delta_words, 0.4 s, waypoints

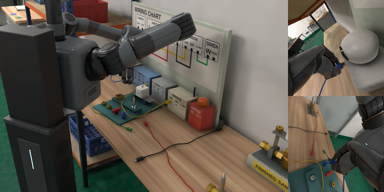R -63 558 1276, 0 100 0, -21 0 -98, 10, tips 16 32 123, 25 59 125, 6 60 124, -14 43 56. L -144 681 1712, 4 100 7, 60 3 -80, 10, tips 17 -32 123, 24 -58 125, 6 -59 124, -14 -43 56. Base. Camera 747, 1 45 89, 100 -2 0

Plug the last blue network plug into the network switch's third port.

R right 0 close 10t503518494i499489496m500491496r500499500 L right 10 down 1 away 5 cw 1 close 10t503482494i499513495m500506497r500500500 B500500500
